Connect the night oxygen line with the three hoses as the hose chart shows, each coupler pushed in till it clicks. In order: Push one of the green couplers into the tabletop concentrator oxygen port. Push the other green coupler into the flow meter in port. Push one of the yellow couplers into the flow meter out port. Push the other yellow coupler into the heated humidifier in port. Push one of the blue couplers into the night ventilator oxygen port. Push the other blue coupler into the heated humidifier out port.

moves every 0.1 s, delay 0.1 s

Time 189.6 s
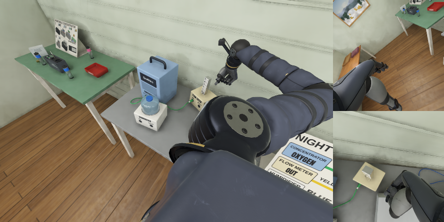C550 R568613397456590496577540549000t521544580i517548625m506544574r490540566l478539559e601561310 L389566235500600500584500446096t515512623i521394624m504394625r487393622l472396602e387563160 E442550

R468474512505494484500e488471528
R461478511505493484500e483473530
R455484508506492485500e479476532
R449490504506492486500e475481534
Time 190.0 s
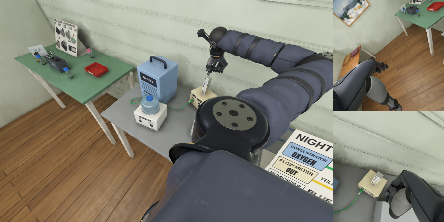C550 R556603402477597499579520558000t521544580i517548625m506544574r490540566l478539559e596547322 L389565235500600500584500446096t515512623i521394624m504394625r487393622l472396602e387563160 E442550

R444496499506491487500e472487534
R442504494506490489500e470491533
R442512488506490491500e469499531
R443516483506490494500e469505529
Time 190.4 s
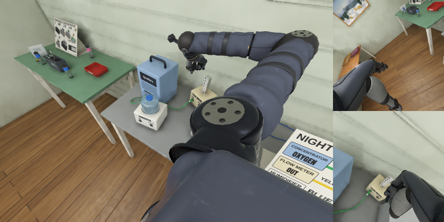C550 R530601402498600507571496570000t521544580i517548625m506544574r490540566l478539559e584541337 L389565235500600500584500446096t515512623i521394624m504394625r487393622l472396602e387563160 E442550

R446521476505490497500
R450523472504491499500
R455525468502492501500
R460526465501493503500
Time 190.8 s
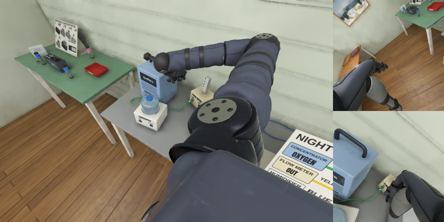C550 R507611392501599514560488579000t521544580i517548625m506544574r490540566l478539559e570546349 L389565235500600500584500446096t515512623i521394624m504394625r487393622l472396602e387563160 E442550

R466525464501494505500e480523511 Le501500500
R472523464500496506500
R478520465499498506500e487528503
R482516469499498506500
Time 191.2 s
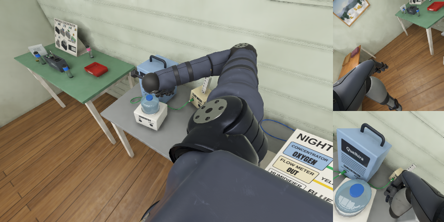C550 R493620376492599515554491584000t521544580i517548625m506544574r490540566l478539559e561556354 L389565235500600500584500446096t515512623i521394624m504394625r487393622l472396602e387562160 E442550

R487518469498499506500e493527498
R489513474498500505500
R493509480499501504500
R495507486499501503500e498513498
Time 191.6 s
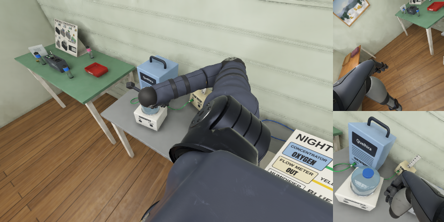C550 R487627365485598513554497584000t521544580i517548625m506544574r490540566l478539559e557567354 L389565235500600500584500446096t515512623i521394624m504394625r487393622l472396602e387563159 E442550

R497504490499500503500
R499502494
hold
hold
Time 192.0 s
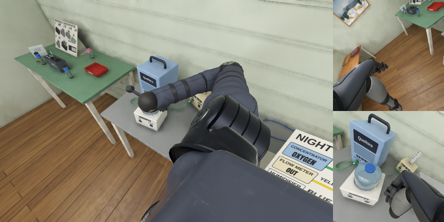C550 R485629360481597513555500584000t521544580i517548625m506544574r490540566l478539559e557571353 L389565235500600500584500446096t515512623i521394624m504394625r487393622l472396602e387563159 E442550

hold
Rt500501503i499503501
R500500500t499498519i498519504
Rt497480539i498533504
Rt496456539i499542500l501500500
Rt496448522i500537496
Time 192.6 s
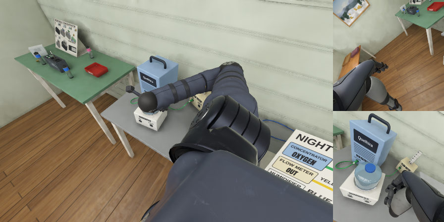C550 R485629360481597512555500584000t520544593i515560628m506544574r490540566l478539559e557571353 L389565235500600500584500446096t515512623i521394624m504394625r487393622l472396602e387563159 E442550

hold
Ri500513497
Rt500495498
hold
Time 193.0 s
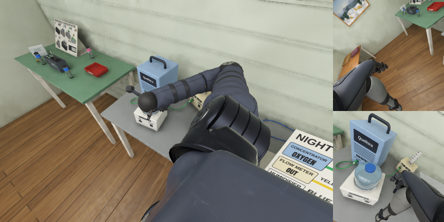C550 R485629360481597512555500584067t515491624i515602625m506544574r490540566l478539559e557571353 L389565235500600500584500446096t515512623i521394624m504394625r487393622l472396602e387563159 E442550

hold
hold
hold
hold
B497500500
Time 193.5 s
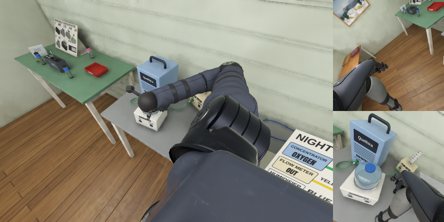C550 R485629360481597512555500584071t516488623i515604624m506544574r490540566l478539559e557571353 L389565235500600500584500446096t515512623i521394624m504394625r487393622l472396602e387563159 E442550

B491500500
B484500500
B477500500
B470500499
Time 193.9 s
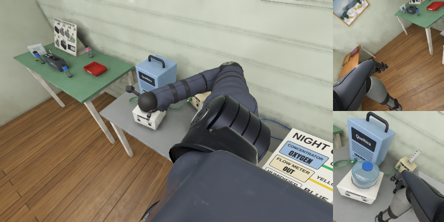C550 R486629360481597512555500584071t516488623i515604624m506544574r490540566l478539559e557571353 L389566235500600500584500446096t515512623i521394624m504394625r487393622l472396602e387563160 E442550

B463500499
B458500499
B452500500
B447500500
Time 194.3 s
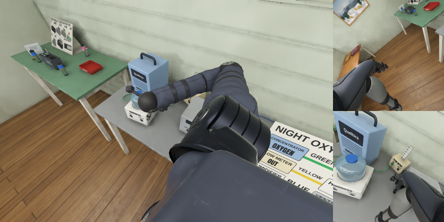C550 R485629360481597512555500584071t516488623i515604624m506544574r490540566l478539559e555571354 L389565235500600500584500446096t515512623i521394624m504394625r487393622l472396602e385563161 E442550

B442500500
B439500500
B435500500
B432500499
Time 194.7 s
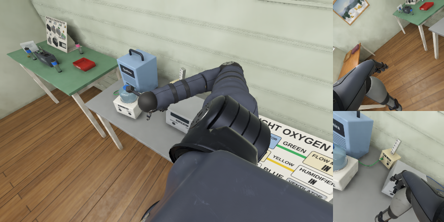C550 R485629360481597512555500584071t516488623i515604624m506544574r490540566l478539559e554571355 L389565235500600500584500446096t515512623i521394624m504394625r487393622l472396602e384563161 E442550

B430500499
B429500499
B428500500
B428500500
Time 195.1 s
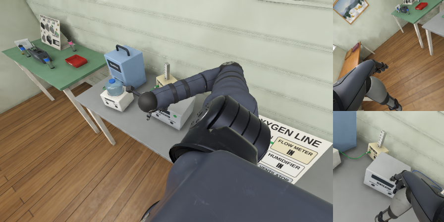C550 R485629360481597512555500584071t516488623i515604624m506544574r490540566l478539559e553571355 L389565235500600500584500446096t515512623i521394624m504394625r487393622l472396602e383563161 E442550

B429500500
B431500499
B433500499
B435500500
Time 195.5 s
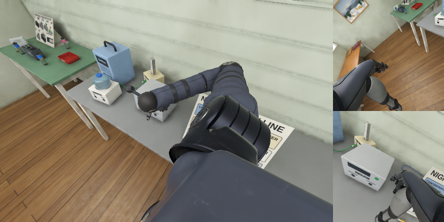C550 R485629361481597513555500584071t516488623i515604624m506544574r490540566l478539559e557571353 L389565235500600500584500446096t515512623i521394624m504394625r487393622l472396602e387563160 E442550

B438500500
B443500500
B447500500
B452500500
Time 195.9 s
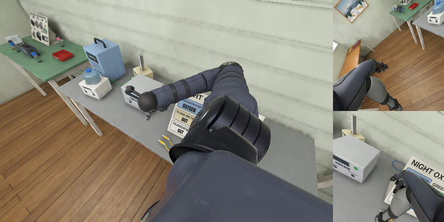C550 R485629361481597513555500584071t516488623i515604624m506544574r490540566l478539559e556571354 L389565235500600500584500446096t515512623i521394624m504394625r487393622l472396602e386563160 E442550

B458500500
B464500499
B470500499
B477500500
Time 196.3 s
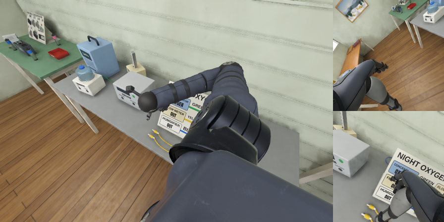C550 R485629361481597513555500584071t516488623i515604624m506544574r490540566l478539559e555571354 L389565235500600500584500446096t515512623i521394624m504394625r487393622l472396602e385563160 E442550

B484500500
B491500500
hold
L498501501
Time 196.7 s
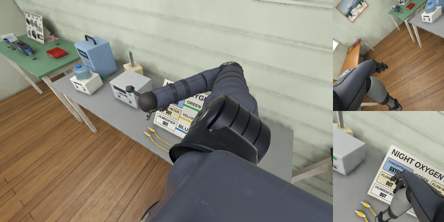C550 R485629361481597513555500584071t516488623i515604624m506544574r490540566l478539559e556571354 L389565235500600500584500446096t515512623i521394624m504394625r487393622l472396602e386563160 E442550

hold
hold
hold
hold
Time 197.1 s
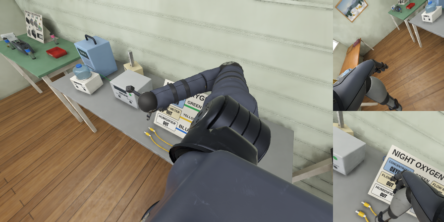C550 R485629360481597512555500584071t516488623i515604624m506544574r490540566l478539559e557571353 L389565235500600500584500446096t515512623i521394624m504394625r487393622l472396602e387563159 E442550

hold
hold
hold
hold
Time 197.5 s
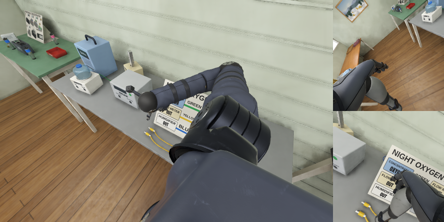C550 R485629360481597512555500584071t516488623i515604624m506544574r490540566l478539559e557571353 L389565235500600500584500446096t515512623i521394624m504394625r487393622l472396602e387563159 E442550

hold
hold
hold
hold
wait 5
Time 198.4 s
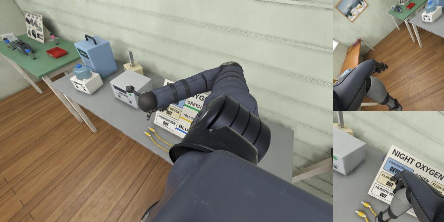C550 R485629360481597512555500584071t516488623i515604624m506544574r490540566l478539559e557571353 L389565235500600500584500446096t515512623i521394624m504394625r487393622l472396602e387563159 E442550

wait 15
R498507499t500508502i500495501
R495514498t500512502i500491501
R492521498i500495500
R491525497501500500500i500497499
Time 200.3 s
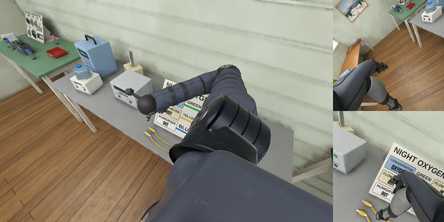C550 R484633360481597512555500584057t516497624i515594627m506544574r490540566l478539559e556573353 L389565235500600500584500446096t515512623i521394624m504394625r487393622l472396602e387563159 E442550

R491527497t500504500i500498498
R491528496t500505498i500497498
R492528496501500499500t500507495i500493490
R492528496t500505494i500493490
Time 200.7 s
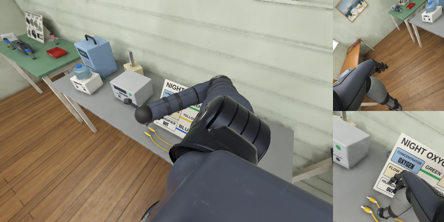C550 R480645359482597513555499584048t516504624i515590625m506544574r490540566l478539559e551583351 L389565235500600500584500446096t515512623i521394624m504394625r487393622l472396602e387563159 E442550

R491529496t500508489i500494489
R490528497t500511486i500494489
R490527497t500505491i501496493e487516494
R490527496501500500500t500505494i501493496
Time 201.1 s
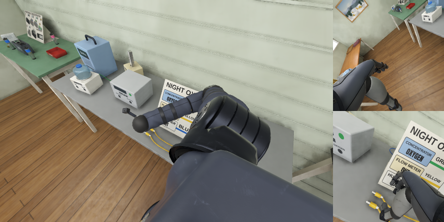C550 R476658357482597514555498584030t516516610i515579610m506544574r490540566l478539559e547592347 L389565235500600500584500446096t515512623i521394624m504394625r487393622l472396602e387563159 E442550

R490527496i501496499
R491527495t501507499i501493500
R493522497500501499500t501505500i501495500
R495516498i500495500
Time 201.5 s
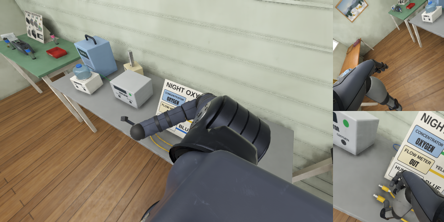C550 R472670356483597515555497584022t517521607i517572608m506544574r490540566l478539559e541600344 L389565235500600500584500446096t515512623i521394624m504394625r487393622l472396602e387563159 E442550

R497508499i500496500
R499503500i500497500
R500500500t500503500
Rt500504500
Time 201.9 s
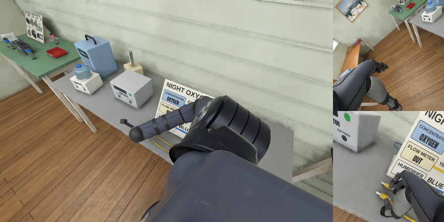C550 R471673355484598515555497583017t517523607i517567608m506544574r490540566l478539559e539602342 L389565235500600500584500446096t515512623i521394624m504394625r487393622l472396602e387563159 E442550

Rt500503499i501496499r500500499
Ri500499500r500501500
R500501500t500501499i500497499r500500499
R501503500501500500500t501505499i501495498m500500497r500500497l501500498
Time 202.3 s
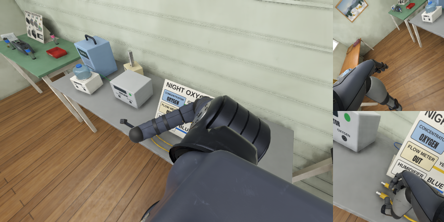C550 R470673355483597515555497583013t517527606i518565608m506544574r490540566l478539559e539602342 L389565235500600500584500446096t515512623i521394624m504394625r487393622l472396602e387563159 E442550

R501505500t500501500i500501500m500500501r500500501l501500500
R501506500m500500501r500500501
R501505500500501500500t500498501
R500505500
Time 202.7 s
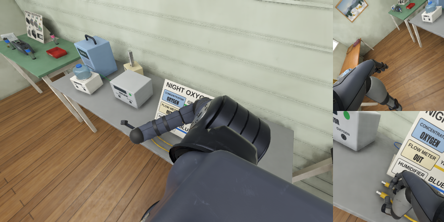C550 R471675355484597516556496583011t517529606i518566607m506544574r490540566l479539559e539603341 L389565235500600500584500446096t515512623i521394624m504394625r487393622l472396602e387563159 E442550

R500506500
R501506500501501500500
R501505500
R500505500e497500500
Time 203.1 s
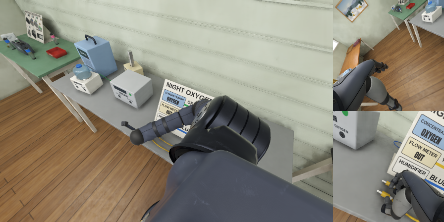C550 R471677355484597517557495582012t517528606i518566608m506544574r490540566l479539559e538604340 L389565235500600500584500446096t515512623i521394624m504394625r487393622l472396602e387563159 E442550

R500506500500501500500
R500506500
R500505500
R500504500501500500500
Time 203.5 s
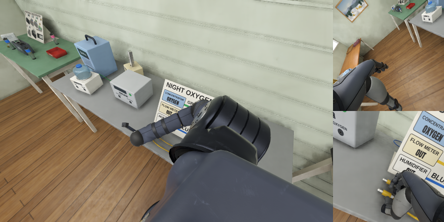C550 R471680355484597517558495582012t517528606i518566608m506544574r490540566l479539559e537605340 L389565235500600500584500446096t515512623i521394624m504394625r487393622l472396602e387563159 E442550

R500504500
R500503500
R500502500
R500502500
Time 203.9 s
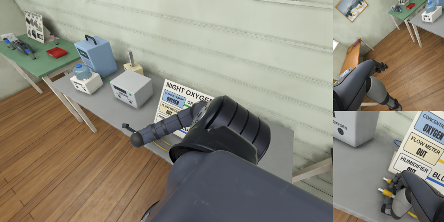C550 R471681356484597518558494582012t517528606i518566608m506544574r490540566l479539559e536606339 L389565235500600500584500446096t515512623i521394624m504394625r487393622l472396602e387563159 E442550

R500500500
hold
hold
hold
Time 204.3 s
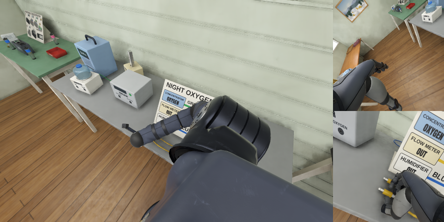C550 R471681356484597518558494582012t517528606i518566608m506544574r490540566l479539559e536606339 L389565235500600500584500446096t515512623i521394624m504394625r487393622l472396602e387563159 E442550

hold
hold
hold
R500501501
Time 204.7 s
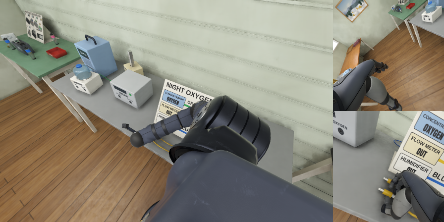C550 R471681356484597518558494582012t517528606i518566608m506544574r490540566l479539559e536606339 L389565235500600500584500446096t515512623i521394624m504394625r487393622l472396602e387563159 E442550

R500502501
R500503500
R500500500
hold
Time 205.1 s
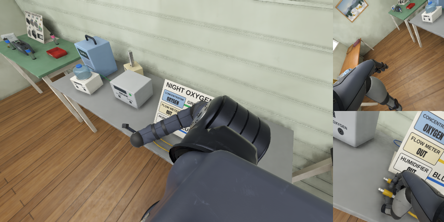C550 R471681356484597518558494582012t517528606i518566607m506544574r490540566l479539559e536606339 L389565235500600500584500446096t515512623i521394624m504394625r487393622l472396602e387563160 E442550

hold
hold
hold
hold
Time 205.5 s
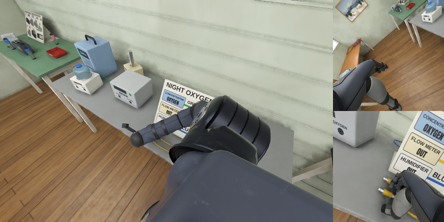C550 R471681356484597518558494582012t517528606i518566608m506544574r490540566l479539559e536606339 L389565235500600500584500446096t515512623i521394624m504394625r487393622l472396602e387563159 E442550

hold
R499500499
R498500498
R497500497
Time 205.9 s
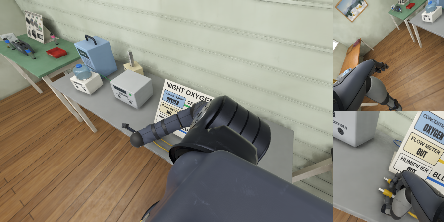C550 R471681355484597518558494582012t517528606i518566608m506544574r490540566l479539559e536606339 L389565235500600500584500446096t515512623i521394624m504394625r487393622l472396602e387563159 E442550

R498501498
R499501498
R499502498
R499502498
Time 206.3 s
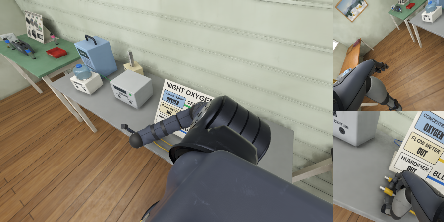C550 R470682355484597518558494582012t517528606i518566608m506544574r490540566l479539559e536607338 L389565235500600500584500446096t515512623i521394624m504394625r487393622l472396602e387563159 E442550

R499502499
hold
R499501500
R500502500
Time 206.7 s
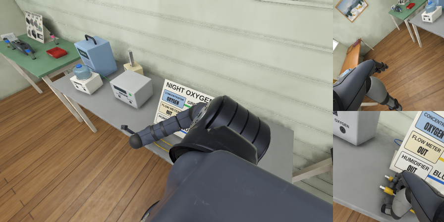C550 R470683354484597518558494582012t517528606i518566608m506544574r490540566l479539559e535607338 L389565235500600500584500446096t515512623i521394624m504394625r487393622l472396602e387563159 E442550

R500502500
R500502500
R500502500
R500502500
R500503500
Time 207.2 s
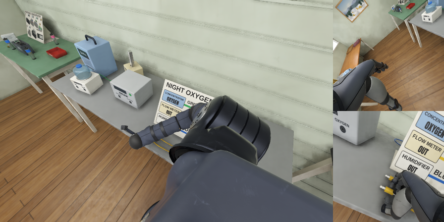C550 R469683354484597518558495582012t517528606i518566608m506544574r490540566l479539559e535608338 L389565235500600500584500446096t515512623i521394624m504394625r487393622l472396602e387563160 E442550

R500504500
R500500501
hold
Rt500498501
Rt500499501
hold
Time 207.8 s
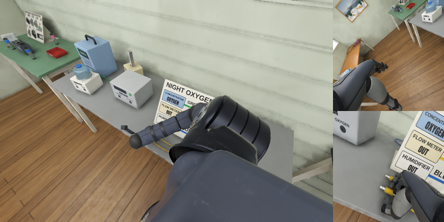C550 R469683354484597518558495582012t517528606i518566608m506544574r490540566l479539559e535608338 L389565235500600500584500446096t515512623i521394624m504394625r487393622l472396602e387563159 E442550

hold
Rt500504501i500495500
Rt500505500
Ri500495500
R501501500i501495500
Ri501495500
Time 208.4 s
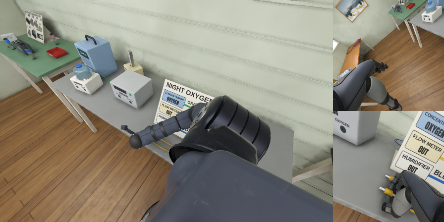C550 R469683354484597518558495582006t518532606i518562608m506543574r490540566l479539559e535608338 L389565235500600500584500446096t515512623i521394624m504394625r487393622l472396602e387563159 E442550

Ri500499500
Rt500500499i500498498
Rt501504497i501494496m500500497r500500497l500500498
R500501500t501508496i502491495
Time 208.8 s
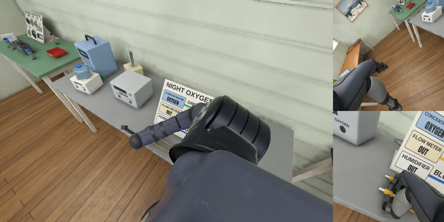C550 R469683354484597518558494582004t518533606i518560608m506544574r490540566l479539559e535608338 L389565235500600500584500446096t515512623i521394624m504394625r487393622l472396602e387563159 E442550

Rm500500497r500500497l501500497
R500501500t500509496i501491496m500500497r500500497
Rm500500497l501501498
R500501500m500500497r500500497l500500498
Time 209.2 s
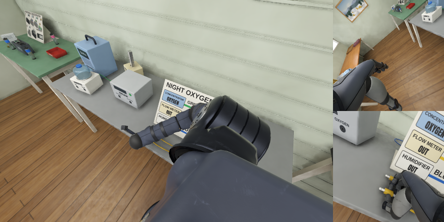C550 R469683354484597518558494582002t518534605i519558607m506544570r490540562l479539556e535608338 L389565235500600500584500446096t515512623i521394624m504394625r487393622l472396602e387563159 E442550

Rt501508497m500500497l500500498
R500502500i502490496m500500497r500501497l500500498
hold
R500501500m500500497r500501498l500501498
